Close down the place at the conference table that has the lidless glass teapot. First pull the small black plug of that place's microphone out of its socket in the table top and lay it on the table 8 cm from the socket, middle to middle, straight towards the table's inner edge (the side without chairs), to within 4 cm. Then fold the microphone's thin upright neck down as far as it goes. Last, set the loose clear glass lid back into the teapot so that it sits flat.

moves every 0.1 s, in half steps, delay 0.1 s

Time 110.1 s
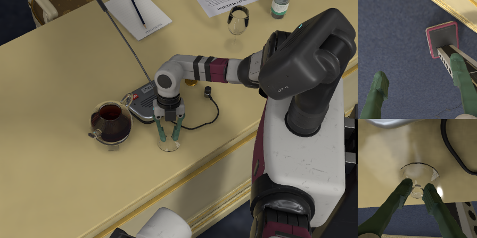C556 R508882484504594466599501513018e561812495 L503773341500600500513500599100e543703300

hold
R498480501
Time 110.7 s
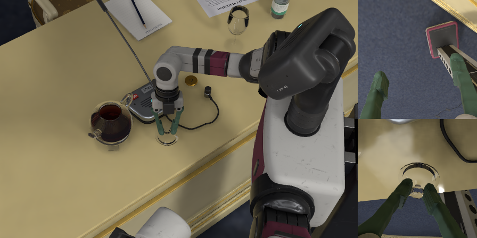C556 R504868484502594467600500507018e562809499 L503773341500600500513500599100e543703300

R455410499498520500500
R442410500498520500500
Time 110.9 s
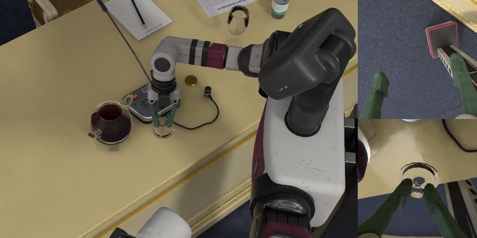C556 R500858484500594466600500500018e559806502 L503773341500600500513500599100e543703300

R432414502498522500500
R421424504500524500500
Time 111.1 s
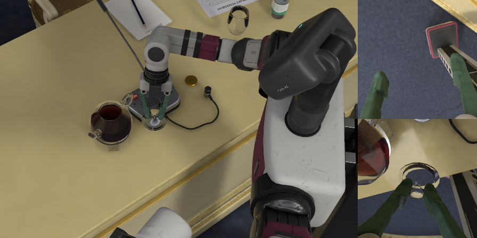C556 R492849485497594466600500491018e553803505 L503773341500600500513500599100e543703300

R415436502500524500500
R415454502500524500500
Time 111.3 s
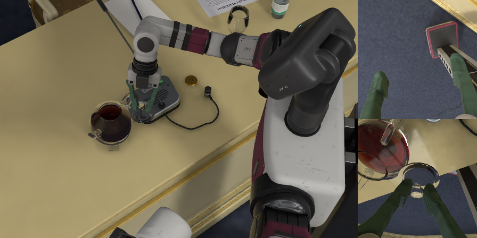C556 R483841485494594466598500482018e545800505 L503773341500600500513500599100e543703300

R417470503500524502500
R427486503500524502500
